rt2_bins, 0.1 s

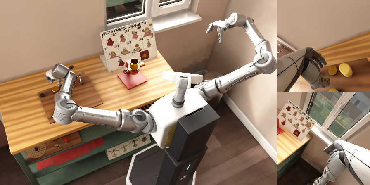R 384 -543 348, 0 0 -100, 100 0 0, 104, tips 9 -10 133, 25 112 135, 7 113 135, -11 113 131. L 681 493 127, -1 -1 -100, -93 -36 1, 43, tips 14 -21 134, 26 -81 136, 6 -80 135, -11 -44 71. Base. Camera -575 711 1554, 51 -36 -78, -51 -86 6

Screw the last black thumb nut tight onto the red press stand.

0 128 128 128 128 128 128 0 128 128 128 128 128 128 128 128 128 128 128 128 133 147 120 128 127 136 148 128 128 128 128 128 128 128 128 128 128 128 128 128 128 128
